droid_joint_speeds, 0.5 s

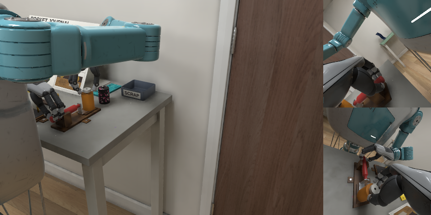R joints 92 13 -90 71 121 -81 -85, 458 2 891, -1 1 -100, -76 65 1, 35, tips 16 22 125, 24 72 126, 7 72 125. L joints 14 21 -28 131 -114 77 139, 306 7 849, 0 -39 -92, 1 92 -39, 16, tips 15 -33 123, 23 -64 125, 6 -64 124. Torso joints 250. Base. Camera -216 -665 1277, 78 43 -45, 49 -87 1

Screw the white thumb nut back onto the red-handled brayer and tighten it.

[0.11, -0.68, -0.22, -0.75, -0.24, -0.95, -1.73, 0.77, -0.001, 0.013, 0.000, 0.000, -0.015, 0.000, 0.000, -0.011, 0.000, 0.00, 0.00, 0.00, 0.01, 0.00, 0.00, 0.01, 0.99, 0.000, 0.000, 0.000, 0.000, 0.000, 0.000, 0.000, 0.000, 0.000, -0.002, 0.000, 0.000, 0.000]
